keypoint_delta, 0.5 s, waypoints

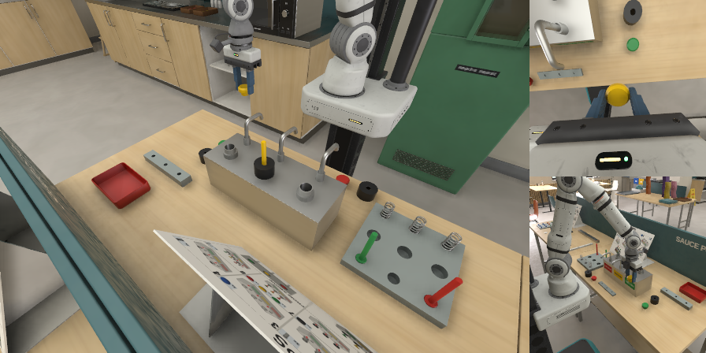R -71 331 751, 0 100 0, -78 1 63, 40. Base. Camera 556, -1 70 72, 100 2 0

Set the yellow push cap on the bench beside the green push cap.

R500634502491500506506500494 B500500500
